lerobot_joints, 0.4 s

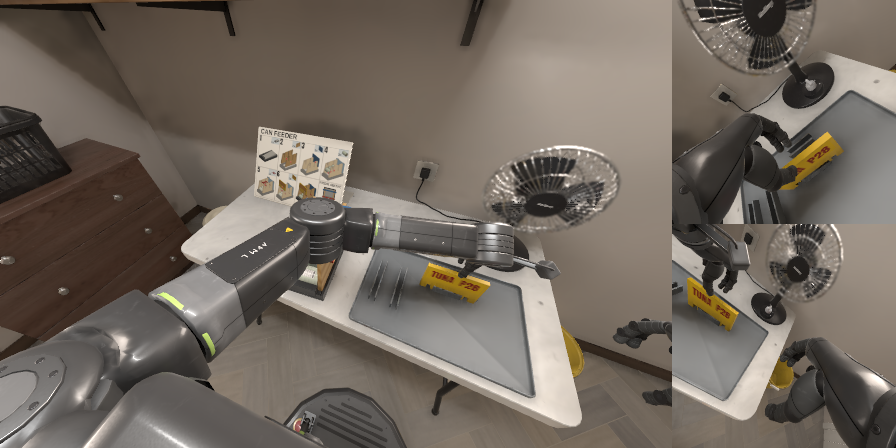R joints -32 69 45 138 62 -78 36, 330 -387 234, 0 0 -100, 100 -7 0, 68, tips 15 5 125, 24 88 125, 7 88 126, -10 40 66, -22 39 60. L joints 78 -8 -89 70 40 -75 73, 512 -170 140, 0 1 -100, -98 18 0, 28, tips 15 -25 124, 24 -68 125, 6 -69 125, -10 -40 66, -21 -39 60. Torso joints 293. Base. Head 20 43. Camera 88 25 646, 65 25 -71, 34 -94 -2
{"right_j1.pos": -32.4, "right_j2.pos": 68.9, "right_j3.pos": 44.7, "right_j4.pos": 138.2, "right_j5.pos": 61.9, "right_j6.pos": -78.4, "right_j7.pos": 36.1, "right_grip.pos": 71, "right_thumb_x.pos": 14.8, "right_thumb_y.pos": 5.1, "right_thumb_z.pos": 124.6, "right_index_x.pos": 24.2, "right_index_y.pos": 88.1, "right_index_z.pos": 125.5, "right_middle_x.pos": 6.8, "right_middle_y.pos": 88.1, "right_middle_z.pos": 125.6, "right_ring_x.pos": -9.7, "right_ring_y.pos": 39.9, "right_ring_z.pos": 66.3, "right_little_x.pos": -21.6, "right_little_y.pos": 39.5, "right_little_z.pos": 59.6, "left_j1.pos": 77.7, "left_j2.pos": -8.1, "left_j3.pos": -89.1, "left_j4.pos": 70.3, "left_j5.pos": 40.3, "left_j6.pos": -75.5, "left_j7.pos": 73.1, "left_grip.pos": 29, "left_thumb_x.pos": 15.2, "left_thumb_y.pos": -25.4, "left_thumb_z.pos": 124.4, "left_index_x.pos": 24.0, "left_index_y.pos": -68.2, "left_index_z.pos": 125.4, "left_middle_x.pos": 6.2, "left_middle_y.pos": -68.6, "left_middle_z.pos": 125.2, "left_ring_x.pos": -9.8, "left_ring_y.pos": -40.2, "left_ring_z.pos": 66.2, "left_little_x.pos": -21.4, "left_little_y.pos": -39.1, "left_little_z.pos": 59.8, "t1.pos": 293.3, "forward.pos": 0.0, "left.pos": 0.0, "turn_left.pos": 0.0, "pan.pos": 20.0, "tilt.pos": 43.4}

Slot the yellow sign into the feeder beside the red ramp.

{"right_j1.pos": -32.4, "right_j2.pos": 68.8, "right_j3.pos": 44.7, "right_j4.pos": 138.1, "right_j5.pos": 61.9, "right_j6.pos": -78.4, "right_j7.pos": 36.0, "right_grip.pos": 71, "right_thumb_x.pos": 14.8, "right_thumb_y.pos": 5.4, "right_thumb_z.pos": 124.6, "right_index_x.pos": 24.2, "right_index_y.pos": 88.3, "right_index_z.pos": 125.5, "right_middle_x.pos": 6.7, "right_middle_y.pos": 88.3, "right_middle_z.pos": 125.7, "right_ring_x.pos": -9.7, "right_ring_y.pos": 40.4, "right_ring_z.pos": 65.8, "right_little_x.pos": -21.5, "right_little_y.pos": 39.5, "right_little_z.pos": 59.7, "left_j1.pos": 76.7, "left_j2.pos": -7.8, "left_j3.pos": -89.6, "left_j4.pos": 70.2, "left_j5.pos": 39.4, "left_j6.pos": -74.6, "left_j7.pos": 73.6, "left_grip.pos": 30, "left_thumb_x.pos": 15.3, "left_thumb_y.pos": -25.6, "left_thumb_z.pos": 124.5, "left_index_x.pos": 23.9, "left_index_y.pos": -67.9, "left_index_z.pos": 125.4, "left_middle_x.pos": 6.3, "left_middle_y.pos": -68.8, "left_middle_z.pos": 125.2, "left_ring_x.pos": -9.9, "left_ring_y.pos": -40.4, "left_ring_z.pos": 65.4, "left_little_x.pos": -20.9, "left_little_y.pos": -39.1, "left_little_z.pos": 59.0, "t1.pos": 293.3, "forward.pos": -0.2, "left.pos": 0.0, "turn_left.pos": 0.0, "pan.pos": 20.0, "tilt.pos": 43.4}
